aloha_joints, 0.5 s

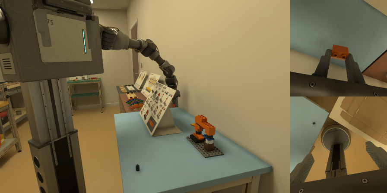R joints 141 21 -109 131 -58 36 -158, 362 -132 487, 0 0 -100, 0 -100 0, 110. L joints 59 86 -112 71 -30 3 -38, 273 784 73, 11 18 -98, -86 52 0, 31. Torso joints 927. Camera 739 -378 439, -53 81 -23, 84 54 -3
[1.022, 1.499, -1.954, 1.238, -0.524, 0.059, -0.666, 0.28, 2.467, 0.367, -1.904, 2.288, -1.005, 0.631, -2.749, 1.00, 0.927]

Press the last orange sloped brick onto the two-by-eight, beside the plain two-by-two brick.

[1.174, 1.482, -1.812, 1.500, -0.768, -0.125, -0.907, 0.18, 2.468, 0.369, -1.903, 2.291, -1.004, 0.630, -2.748, 1.00, 0.927]
